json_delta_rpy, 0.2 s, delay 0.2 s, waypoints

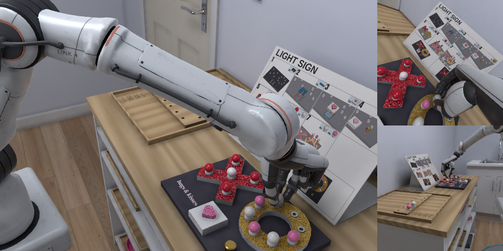R 576 -392 67, 0 0 -100, 99 14 0, 10, tips 21 50 176, 33 82 178, 8 81 177, -14 61 79, -31 59 73. Base. Camera 51 -742 639, 51 67 -54, 79 -61 0

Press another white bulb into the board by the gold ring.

{"arm": {"position": {"x": 0.0, "y": 0.0, "z": -8.0}, "rotation": {"roll": 0.1, "pitch": 0.2, "yaw": 0.0}, "grip": 0.00, "thumb": {"thumb_x": 2.4, "thumb_y": 26.0, "thumb_z": -9.9}, "index": {"index_x": -2.8, "index_y": -14.1, "index_z": -4.9}, "middle": {"middle_x": -0.4, "middle_y": -11.7, "middle_z": -5.6}, "ring": {"ring_x": -0.7, "ring_y": -0.2, "ring_z": -0.2}, "little": {"little_x": 0.8, "little_y": -0.3, "little_z": 0.9}}, "base": {"forward": 0.0, "left": -0.1, "turn_left": 0.0}}
